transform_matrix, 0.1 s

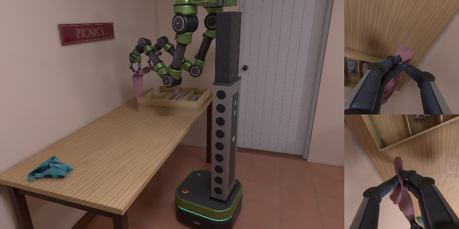R 561 -102 367, 16 8 -98, -98 11 -16, 0, tips 0 -9 145, 12 3 146, -12 2 148. L 557 128 370, 17 -14 -97, 90 43 10, 0, tips 0 2 145, 12 -5 147, -12 0 147. Base. Camera -659 1672 726, 48 -81 -34, -87 -50 -3
right matrix: -0.093 -0.982 0.165 0.561 -0.992 0.106 0.075 -0.102 -0.091 -0.156 -0.984 0.367; gripper: 0.000; thumb: 0.000 -0.009 0.145; index: 0.012 0.003 0.146; middle: -0.012 0.002 0.148
left matrix: -0.404 0.899 0.171 0.557 0.893 0.428 -0.142 0.128 -0.201 0.096 -0.975 0.370; gripper: 0.000; thumb: 0.000 0.002 0.145; index: 0.012 -0.005 0.147; middle: -0.012 0.000 0.147
base: 0.000 0.000 0.000

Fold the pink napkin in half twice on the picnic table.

right matrix: -0.102 -0.979 0.175 0.561 -0.991 0.116 0.068 -0.107 -0.087 -0.166 -0.982 0.384; thumb: 0.000 0.009 0.135; index: 0.012 -0.012 0.139; middle: -0.012 -0.014 0.139
left matrix: -0.410 0.894 0.179 0.560 0.890 0.435 -0.136 0.133 -0.200 0.103 -0.974 0.384; thumb: 0.000 -0.017 0.135; index: 0.012 0.010 0.139; middle: -0.012 0.015 0.138
